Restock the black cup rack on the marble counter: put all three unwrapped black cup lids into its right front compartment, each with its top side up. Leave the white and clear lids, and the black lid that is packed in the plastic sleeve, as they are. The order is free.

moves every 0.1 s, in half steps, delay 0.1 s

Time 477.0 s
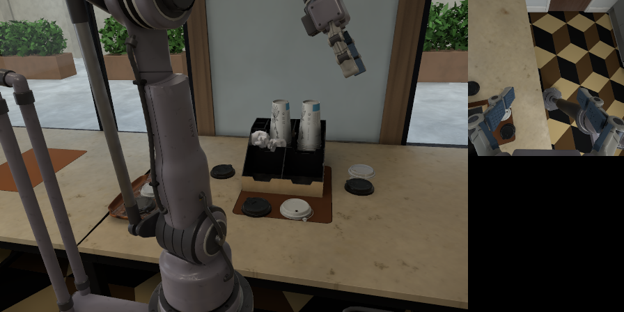C524 R554533406538585464456483412106

hold
R490516510500498500500
R475542527502492499500
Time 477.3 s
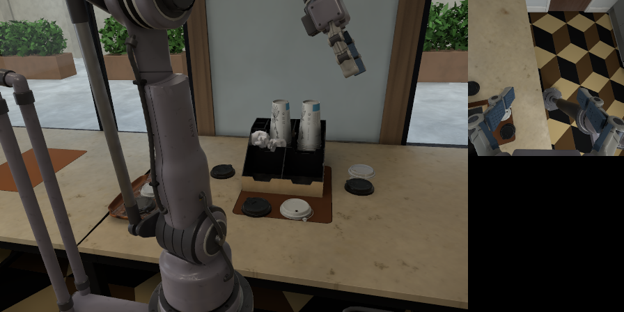C524 R553534407538585465457483411106

R463562541503488498500
R455574550505486497500
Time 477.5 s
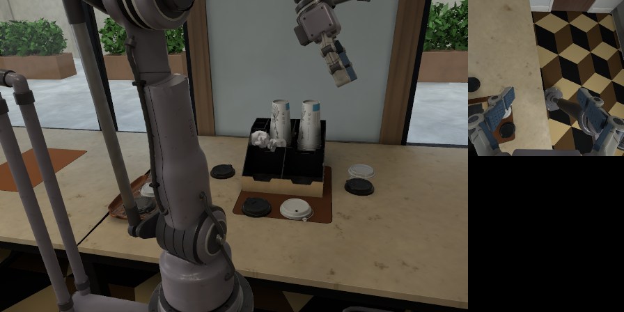C524 R549541411541585467461484409106

R452580554505486497500
R452580554503486498497
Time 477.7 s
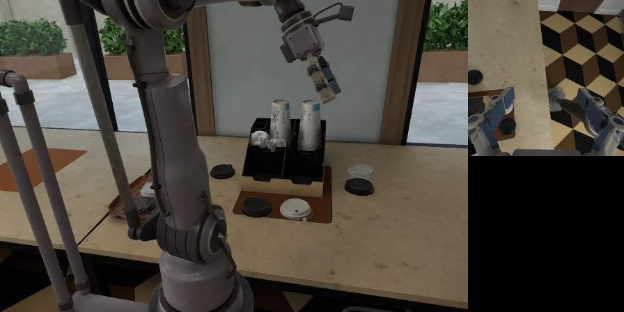C524 R544550417544585471466486407106

R452580554503486498500
R454580553504486499493
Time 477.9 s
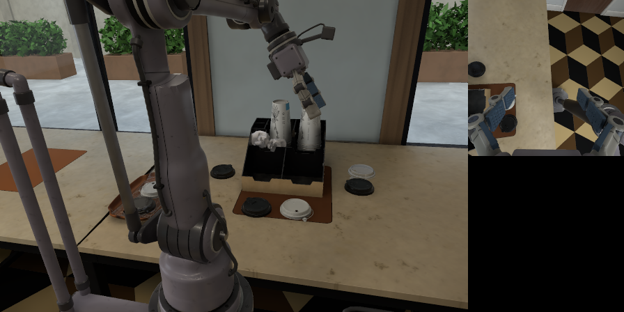C524 R539559423547585474471487405103

R452580554506486498500
R451578555506486498500
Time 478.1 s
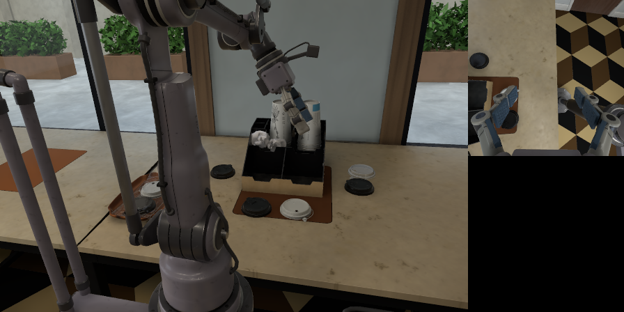C524 R534568429549584478476489404099

R451580555504484499500
R452578554504484499500
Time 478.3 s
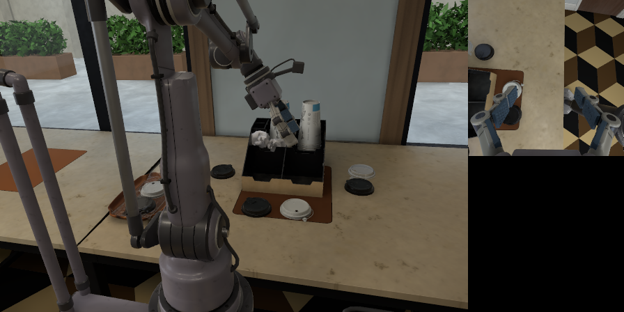C524 R528577436551584482481491402099

R452580554504486499500
R452580554504486499500
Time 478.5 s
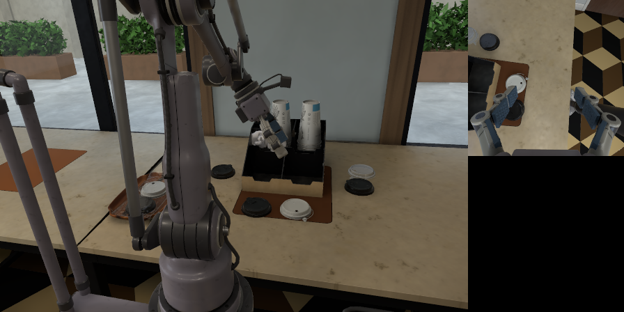C524 R523586442553584486487492401099

R452580554506484501500
R452580554506484501500
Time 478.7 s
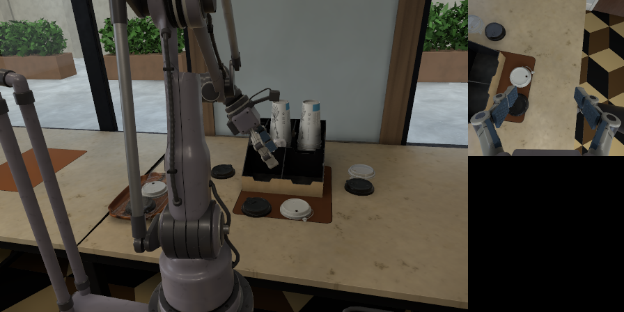C524 R518595448554584491493494400099

R454580553504486499500
R454580553504486499500
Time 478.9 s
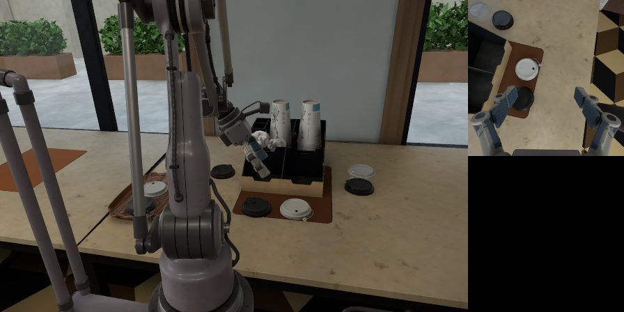C524 R513604454555584495498496400099

R456580551504486499500
R459580549504486499500
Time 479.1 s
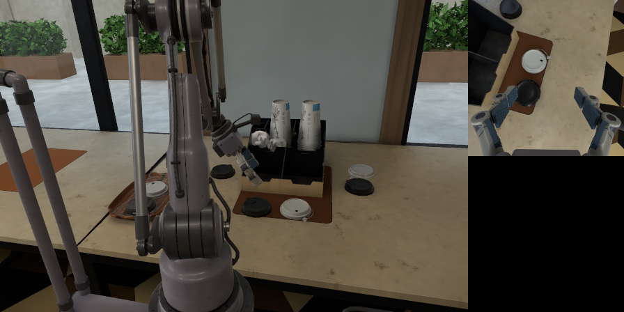C524 R508613460556583500503497400099

R471570538504488499500
R485554523503490500500
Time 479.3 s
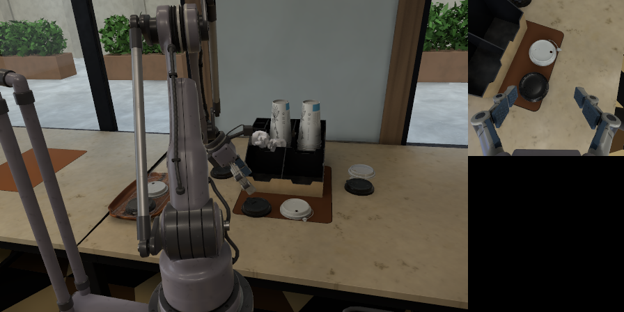C524 R505621464556583504508499400099

R494534512
R498514504501498502500
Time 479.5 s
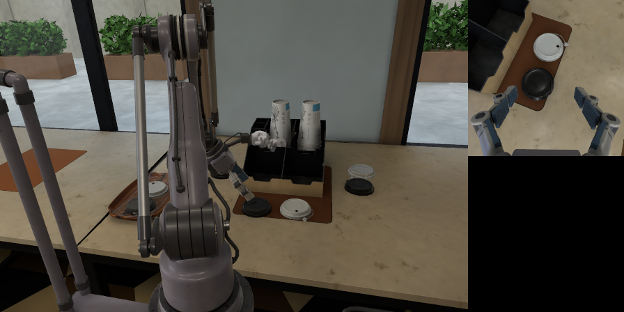C524 R504625466556583505510499401099

hold
R500498500
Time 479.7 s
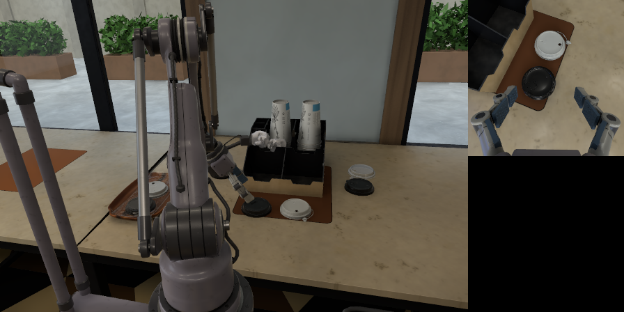C524 R504626466556583506511500401099

hold
R507510510
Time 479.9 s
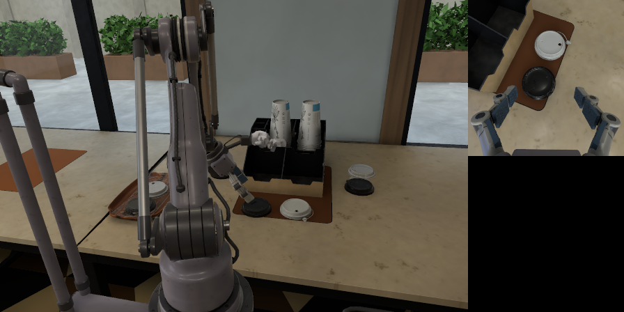C524 R504625466556583506511500401099

R518528522
R525542524
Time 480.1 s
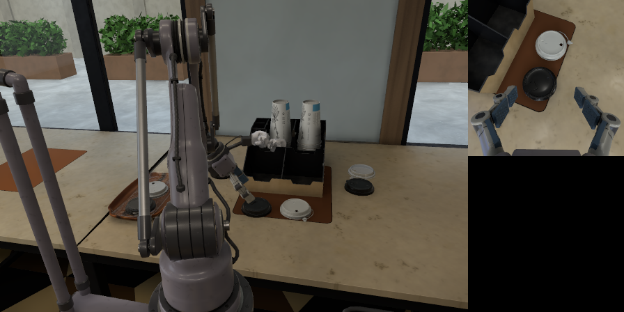C524 R506628468556583506511500401099

R525548521
R519548516
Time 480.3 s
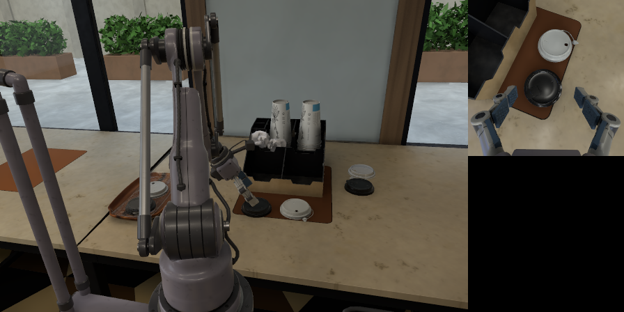C524 R509634471556583506511500401099

R510542507
R503528500
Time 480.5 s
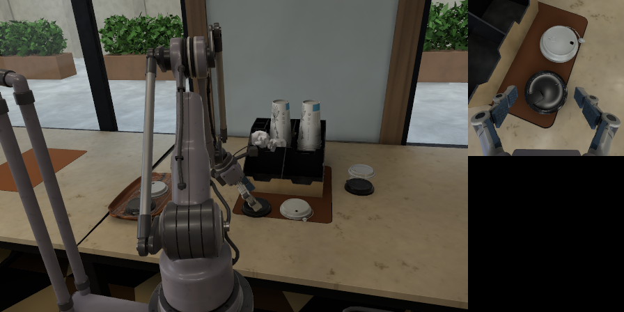C524 R510639472556583506511500401099

hold
R500502500
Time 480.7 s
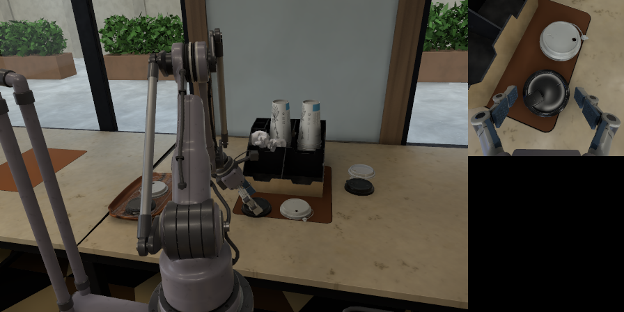C524 R510640472556583506511500401099

hold
R500500500500500500475
hold
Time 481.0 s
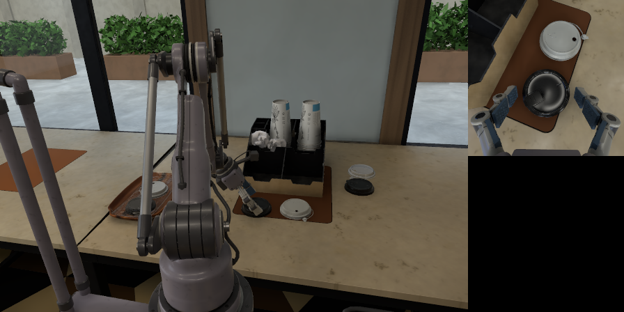C524 R510640472556583506511500401099

hold
hold
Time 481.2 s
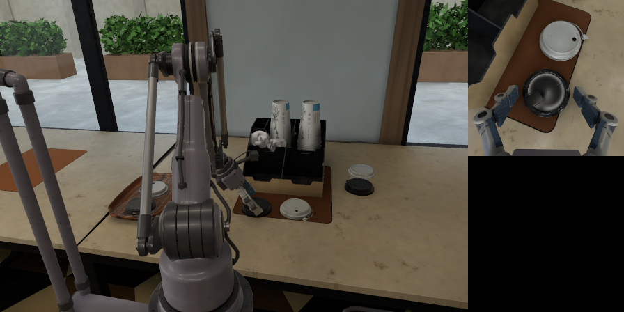C524 R510640472556583506511500401080

hold
R508480504501498502500
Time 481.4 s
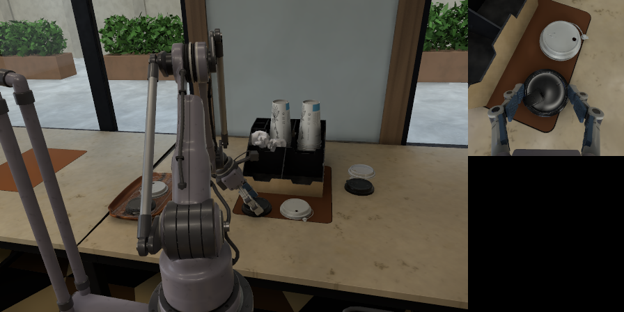C524 R510640472556583506511500401079

R519448509501492502494
R538430515500486503500
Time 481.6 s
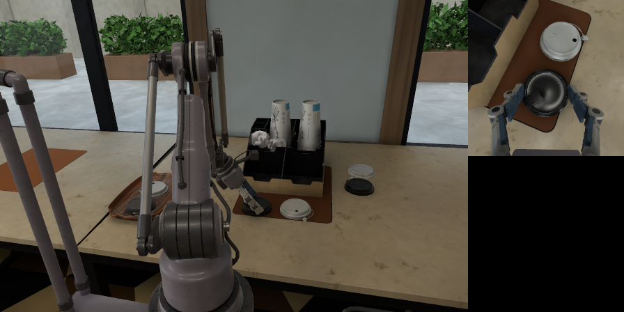C524 R511637472555583507512500401079

R556426524500480503500
R572434535501478502500
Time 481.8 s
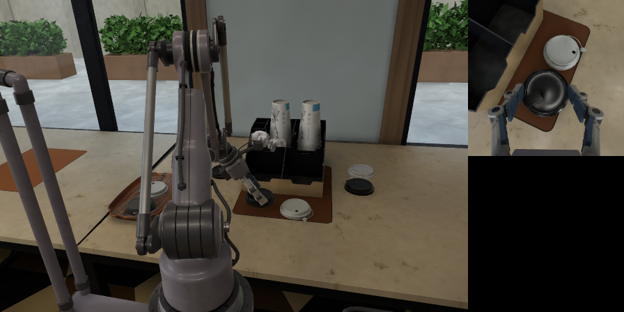C524 R516628474553584510518500402079

R580448543500476500500
R585462550498476501500
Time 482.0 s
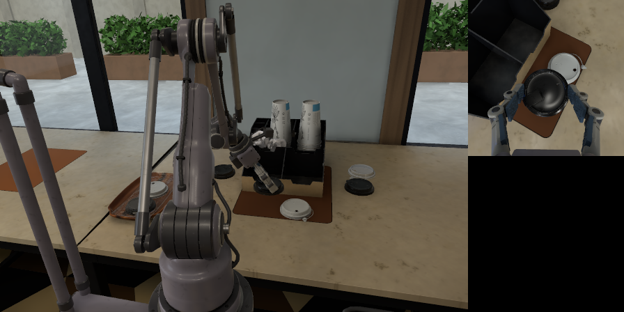C524 R524621478552584514527500404079

R583476554501478502500
R568490550501480502500
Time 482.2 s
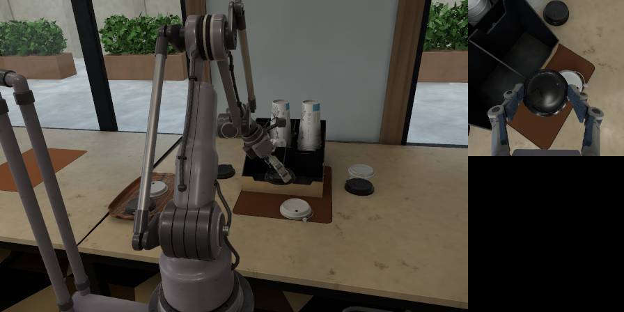C524 R534618484549585518535499406079

R549498541501486502500
R529502526500492500500
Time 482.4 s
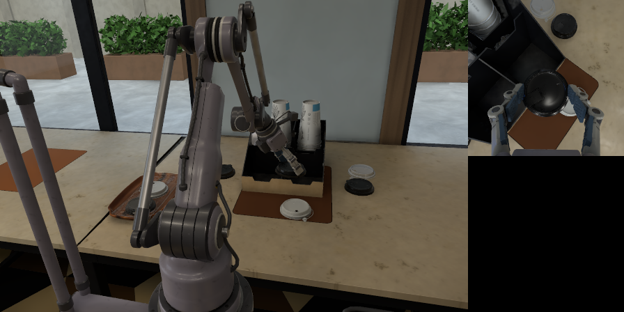C524 R541617489547585521542500409079

R510502510
hold
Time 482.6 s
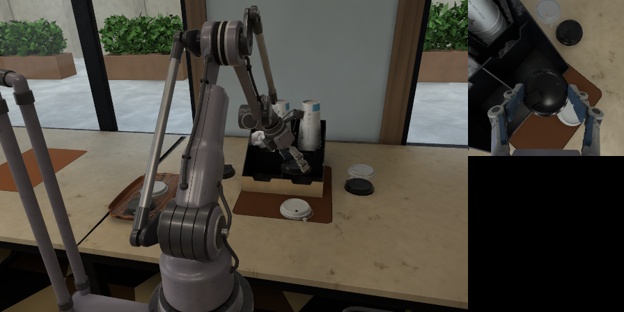C524 R543617491547586523544500410079

hold
R517506517500498500500
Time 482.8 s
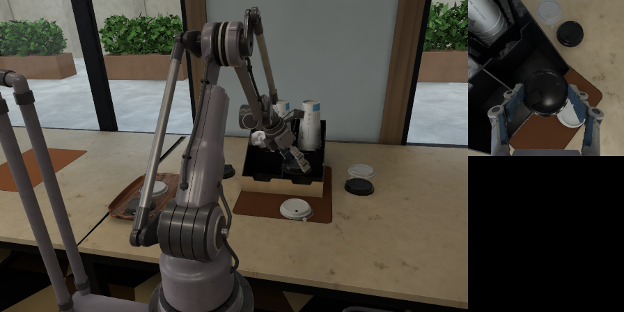C524 R543617491547585523544500410079

R534512534
R539520544
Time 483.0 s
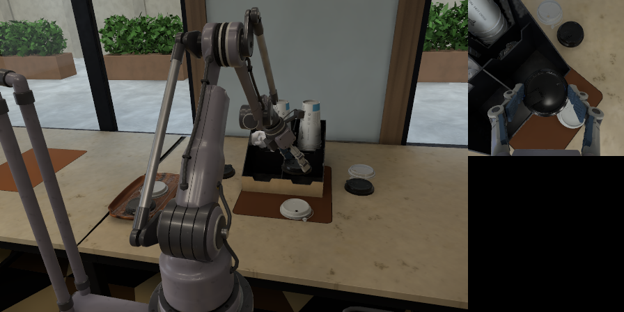C524 R546618494547585523545500411079

R533524546
R528530539
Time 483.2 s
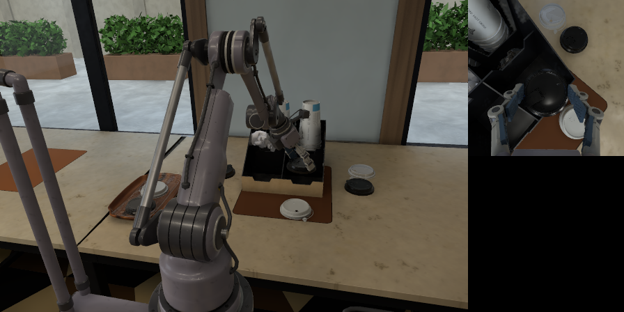C524 R549620497546586523545500411079

R521534529
R512542516
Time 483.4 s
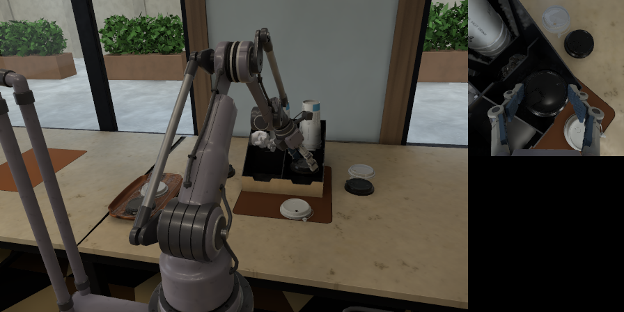C524 R553624502547586523545499410079

R503550505
R499546498
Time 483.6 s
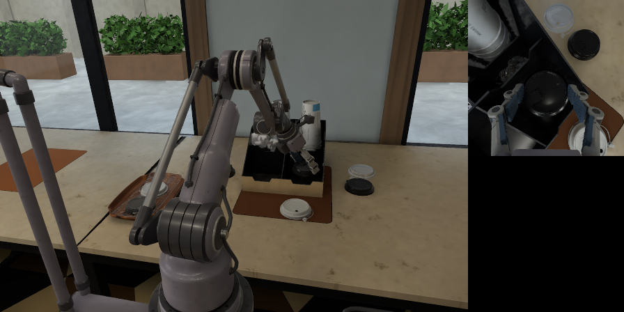C524 R554629504547585523545500411079

R497540500
R498532501
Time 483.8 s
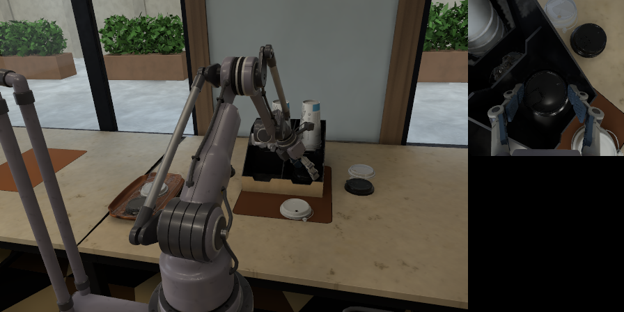C524 R554634504547585523545500411079

R500526500
R500516500
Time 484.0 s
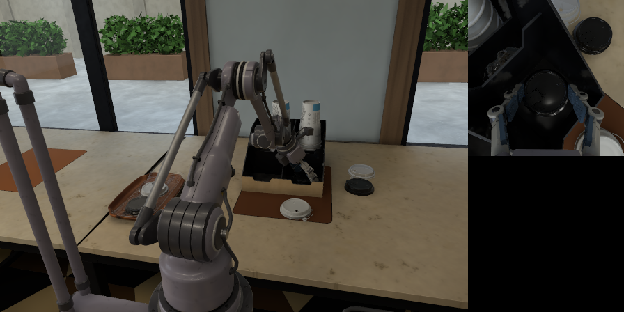C524 R554637504547585523545500411079

R500508500500500500510
R500504500500500500506
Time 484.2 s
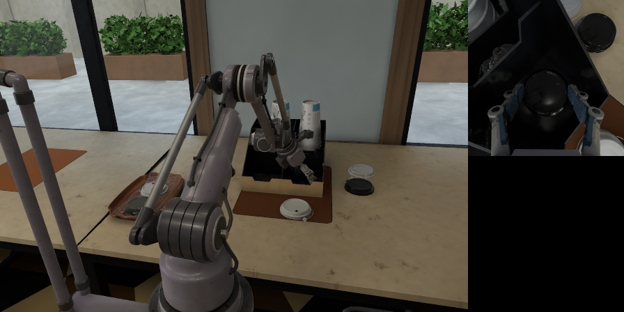C524 R554639504547585523545500411079

hold
hold
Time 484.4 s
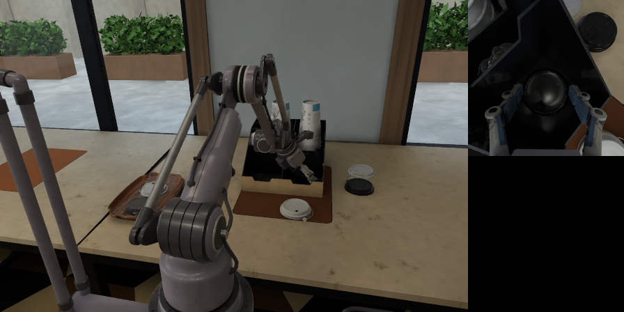C524 R554639504547585523545500411085

hold
hold
